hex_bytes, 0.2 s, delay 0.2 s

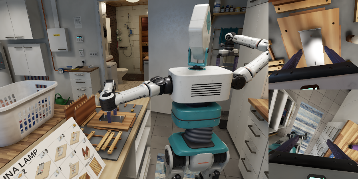R 709 328 1318, 0 100 0, 100 0 9, 128. L -181 604 1130, 0 100 0, 24 0 97, 102. Base. Camera 647, -1 33 94, 100 3 0

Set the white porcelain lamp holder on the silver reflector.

8008008008008008000008688DD71B800800800339800800800
